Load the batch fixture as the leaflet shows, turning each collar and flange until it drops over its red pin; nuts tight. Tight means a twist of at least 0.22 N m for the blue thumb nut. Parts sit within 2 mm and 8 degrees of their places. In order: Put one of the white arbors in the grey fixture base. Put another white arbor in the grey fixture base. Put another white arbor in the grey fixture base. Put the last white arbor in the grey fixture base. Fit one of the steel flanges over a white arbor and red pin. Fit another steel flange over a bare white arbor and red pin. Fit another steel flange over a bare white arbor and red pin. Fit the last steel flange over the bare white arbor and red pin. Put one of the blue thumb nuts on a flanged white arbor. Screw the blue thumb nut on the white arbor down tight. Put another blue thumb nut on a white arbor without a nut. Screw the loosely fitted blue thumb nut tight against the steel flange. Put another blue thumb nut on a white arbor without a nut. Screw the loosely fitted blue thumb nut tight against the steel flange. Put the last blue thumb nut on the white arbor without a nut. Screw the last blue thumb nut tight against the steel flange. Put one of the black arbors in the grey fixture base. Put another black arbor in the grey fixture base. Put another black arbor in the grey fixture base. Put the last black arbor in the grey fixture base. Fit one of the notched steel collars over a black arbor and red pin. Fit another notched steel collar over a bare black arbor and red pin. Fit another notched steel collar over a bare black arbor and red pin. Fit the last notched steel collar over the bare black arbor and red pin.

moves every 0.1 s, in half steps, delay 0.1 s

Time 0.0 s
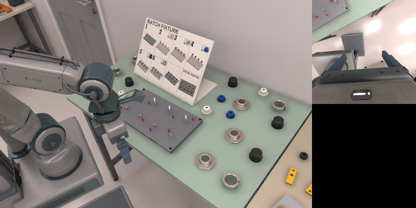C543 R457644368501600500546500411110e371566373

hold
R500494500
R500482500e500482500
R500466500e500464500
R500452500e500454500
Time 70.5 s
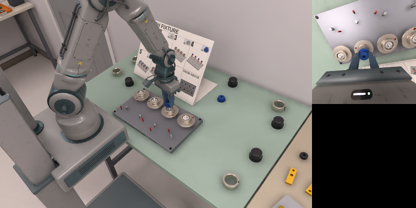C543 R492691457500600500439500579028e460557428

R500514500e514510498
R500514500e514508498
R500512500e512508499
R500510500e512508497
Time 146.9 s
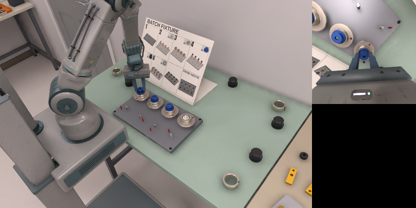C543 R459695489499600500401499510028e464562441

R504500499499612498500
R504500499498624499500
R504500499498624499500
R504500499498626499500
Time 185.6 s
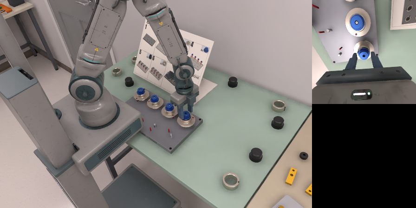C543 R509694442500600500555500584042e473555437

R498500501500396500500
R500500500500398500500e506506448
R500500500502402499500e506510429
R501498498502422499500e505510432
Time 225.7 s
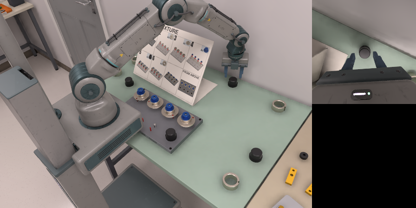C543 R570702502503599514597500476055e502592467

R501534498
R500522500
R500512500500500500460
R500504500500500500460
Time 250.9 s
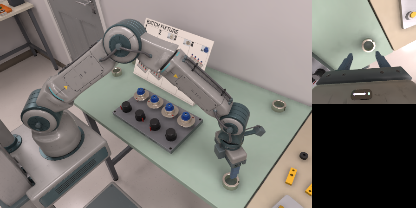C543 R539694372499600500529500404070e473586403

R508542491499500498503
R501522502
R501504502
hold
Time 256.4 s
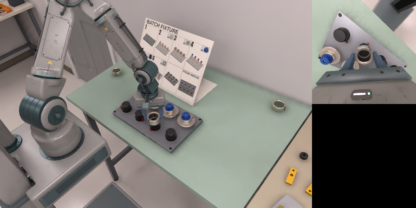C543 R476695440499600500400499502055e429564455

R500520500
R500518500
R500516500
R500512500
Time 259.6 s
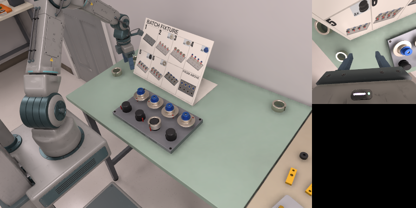C543 R443685535500600500558500419073e406573475

R467498616501420502500
R473500614502420501500
R487504610502424499500
R507508602502428499500
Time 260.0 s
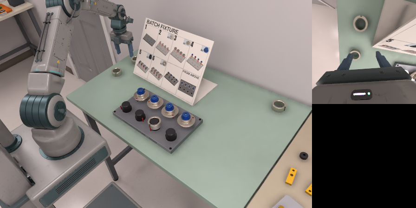C543 R438685559500600499593500464072e410588485

R533522584502438501500
R555540561502452501500
R555554538502468501500
R533560520502484499500
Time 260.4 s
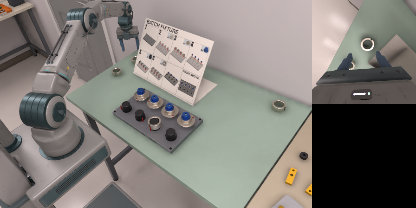C543 R448694573499600499600501502072e419611493

R510546507502494499500
R502522501
hold
hold
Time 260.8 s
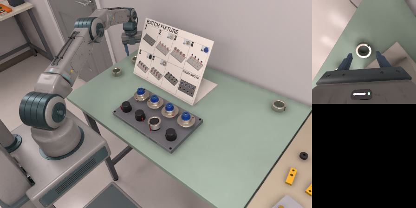C543 R448699573499600500600501503072e420616494

hold
R496516501
R494532502
R496544501
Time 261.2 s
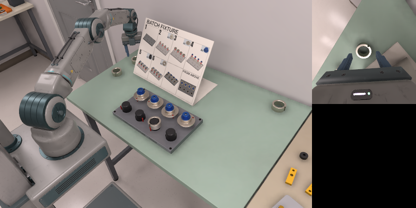C543 R448702574500600500600500503072e420618494

R500540500
R500528500
R500516500500500500460
R500506500500500500460
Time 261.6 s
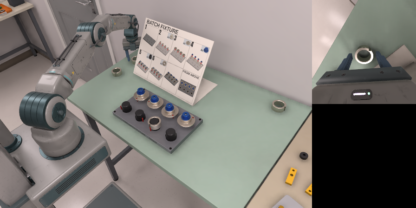C543 R448708574500600500600500503058e420622495

R500502500502500499460
R500500500502500499490
R500496500500500500490
R500474500500500500490
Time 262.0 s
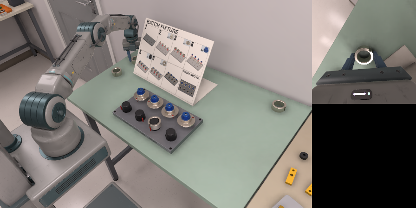C543 R448708574500600500600500503055e420621495

R499442498
R494406493500504500500
R486390487500512500500
R467412472500526500500e465404481
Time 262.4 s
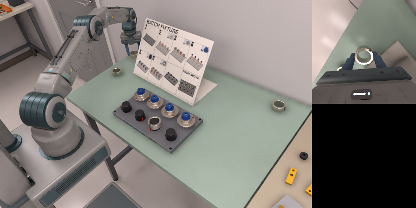C543 R446692573500600501600500499055e419609492

R452448450498538501500
R459480416498552501500
R481492387498562499500
R505496367498566501500
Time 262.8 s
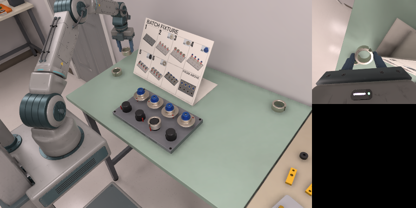C543 R439685553500600501591500458055e409586484

R516498364498564501500
R527500365498560501500
R529500366498558501500
R531498366498558501500
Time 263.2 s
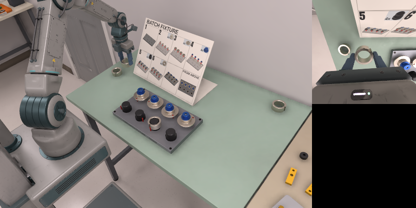C543 R443685529500600501568501427055e408570471

R532498368498558501500
R532500368498558501500
R532500368498558501500
R530500368498556501500
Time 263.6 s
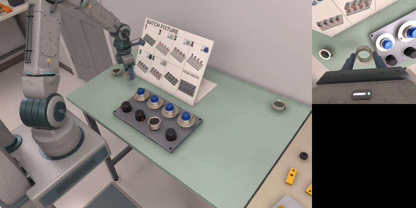C543 R449686501500600501532501405055e409560460

R532498368498556501500e505472455
R532498368498558501500e508476456
R531500370498556501500e516478456
R528504377498554499500
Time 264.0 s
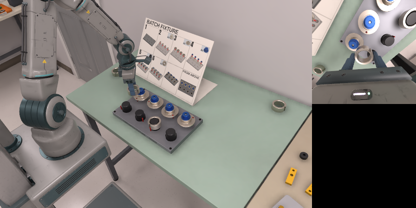C543 R455686473499600501490501400055e411554450

R526510390498548499500
R517526424500534500500
R511538459500518500500
R504528486
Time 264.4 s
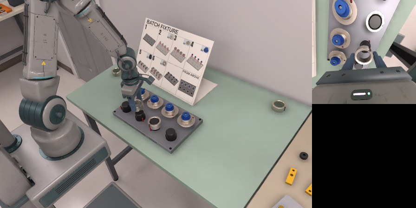C543 R459691455500600501465501406055e418555446

R499510498
hold
R500498500
hold
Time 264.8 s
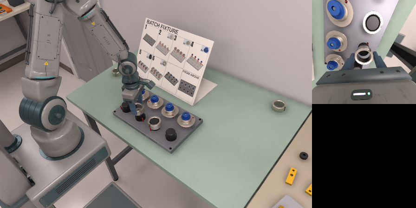C543 R459692455500600500465500406055e419555447

hold
R501498502
hold
hold
hold
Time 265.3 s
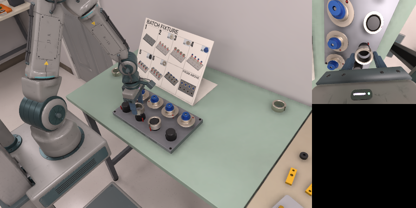C543 R459692455500600500465500406055e419555447

R502500499
R502502499
R502504499
R502504499
R502508499
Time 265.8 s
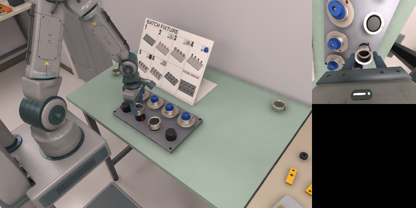C543 R459693455500600500465500406055e420556448

R502514499
R499520498
R500522500
R500520500
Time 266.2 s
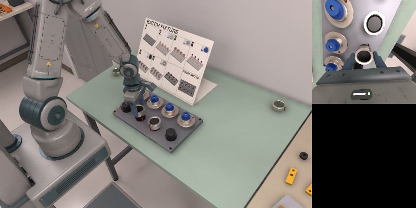C543 R459697455500600500465500406055e424558449

R500516500
R500512500
R500508500
R500504500
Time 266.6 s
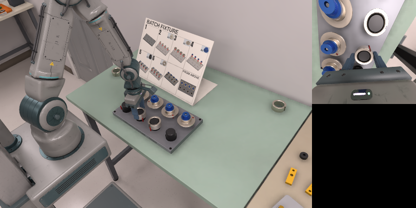C543 R459700455500600500465500406055e427560450

hold
hold
R499504498498500501514
hold
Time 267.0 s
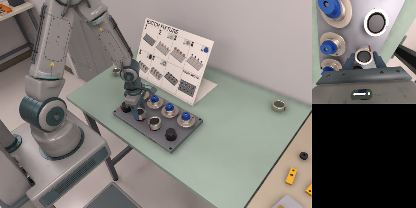C543 R459701455500600500465500406069e427560450

R500502500
hold
R500484500
R500460500500498500500
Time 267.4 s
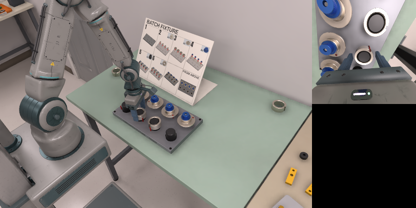C543 R460700455500600500465500406069e426560450

R492444515500488500500
R482442539500472500500
R470458569500452500500
R460480597501434502500
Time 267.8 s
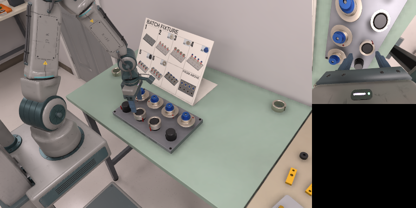C543 R456689463500600500484500401069e414554448

R452496614501422502500
R450502621500418500500
R450502619502418499500
R450500619502420499500
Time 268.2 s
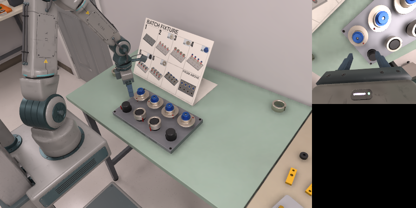C543 R445688491500600500547500412069e409557455

R450500619502420501500
R450500619501418502500
R451500619500418500503
R450500619502418499500
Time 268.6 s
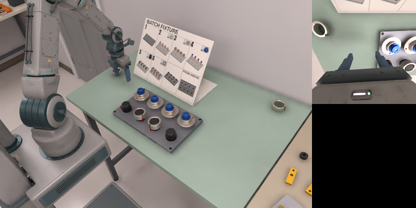C543 R436688513500600499585500448073e407563464

R450502619502420501500e494542550
R450502619502420501500
R452508614502422501500
R459520602502430501500
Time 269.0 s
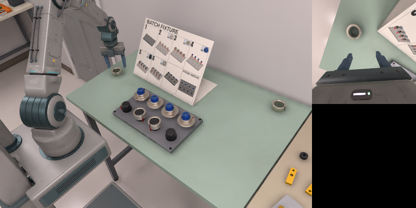C543 R425689541500600500599500510072e407573475

R470536574502450499500
R483550541502474499500
R492544515502490499500
R501524504
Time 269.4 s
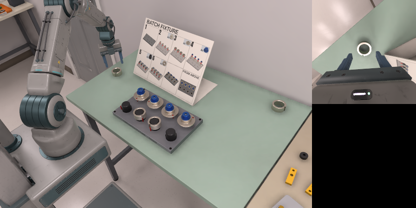C543 R422698549500600500596500529072e408583482

R502506499
hold
hold
hold
hold
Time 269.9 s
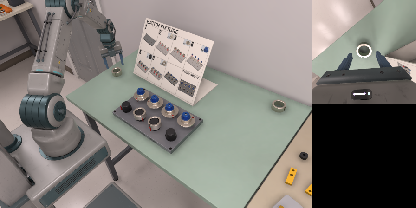C543 R422699549500600500596500528072e408584483

R501498498
hold
hold
hold
R499518502
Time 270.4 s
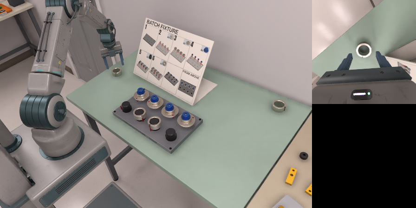C543 R422698549500600501596500528072e408583482

R499536502
R499546502
R500540500
R500528500
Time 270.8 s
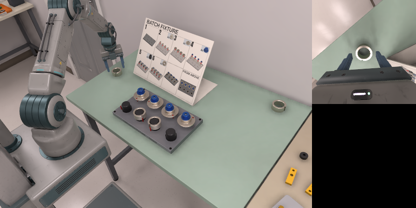C543 R422705550500600500596500528072e408588486

R500516500500500500460
R500506500500500500460
R500502500500500500460
R500500500500500500490
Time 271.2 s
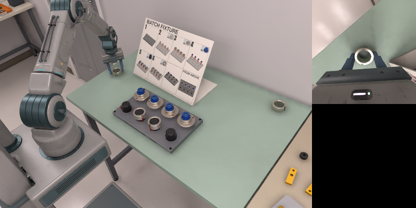C543 R422709550500600500596500528056e409590486

R500496500500500500490
R500476500500500500490
R501446498
R504412491500504500500
R506394479500512500500
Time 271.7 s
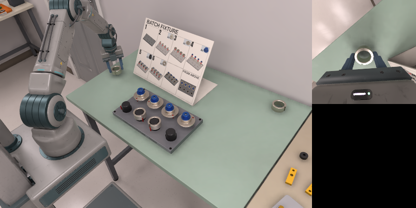C543 R422699549500600500596500527056e408583482

R514414450500532500500
R523446416498552501500
R530476391498568501500
R535490379498574501500
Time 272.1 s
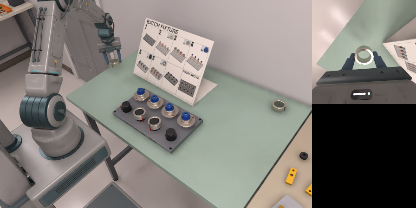C543 R426686533500600500600500494056e406569470

R536498375498578501500e488450445
R538498374500578500500
R536500375499578498500
R536500373498578499500
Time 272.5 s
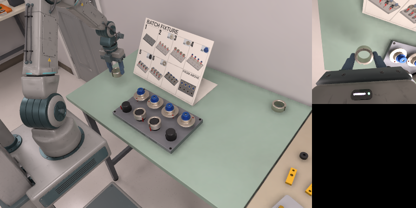C543 R432686510500600501585501447056e405559459

R536498375498578501500
R537498377498578501500
R535502384498572501500
R528510398498564501500
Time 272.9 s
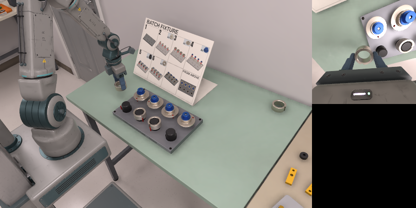C543 R439686484500600501542501409056e406553449

R520526432498544501500
R510538464500522500500
R502528487
R501510496500502500500
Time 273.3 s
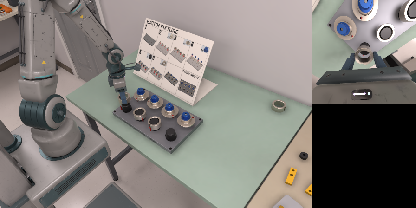C543 R443692471499600500516501401056e411554449

hold
hold
hold
hold
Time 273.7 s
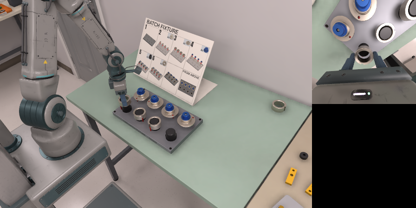C543 R443693471499600500515501401056e412554449

R501498502
R499498502
hold
hold
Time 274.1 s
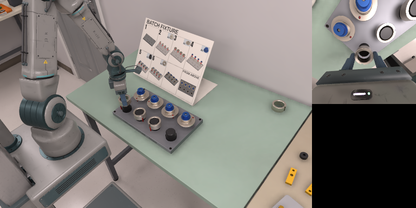C543 R443693471499600500515501401056e411554450

hold
R502504499
R502510499500498500500
R502516499
R500518500
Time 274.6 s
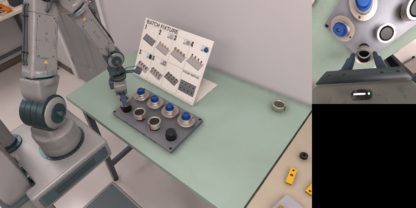C543 R443694471499600501516501401056e413556451

R500520500
R500520500
R499518498
R500514500
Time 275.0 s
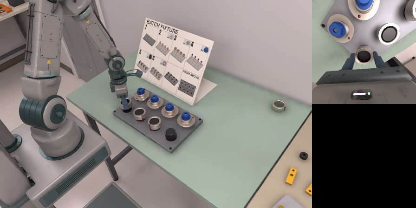C543 R443699471499600500516500401056e417558454

R500512500
R500510500
hold
hold
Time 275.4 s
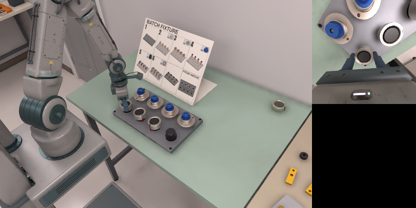C543 R443701471500600501516501401056e418559454

R500506500498500501514
hold
R500502500
hold
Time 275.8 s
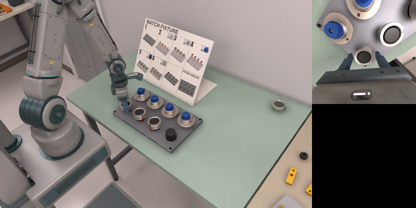C543 R443702471499600500516500401070e418560455

R499494498
R500474500
R504450499
R522440491501504498500
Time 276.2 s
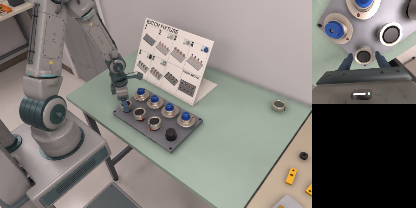C543 R443696471499600500516500401070e414556452

R549444483501508496500
R586466475501512496500
R613488467500514494500
R627502463500516494500
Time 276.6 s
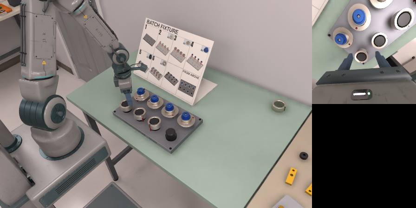C543 R456688467502600501510501400070e416554446

R629502462500518492500
R628500460500518492500
R628500460500518492500e559530510
R628502460500518492500
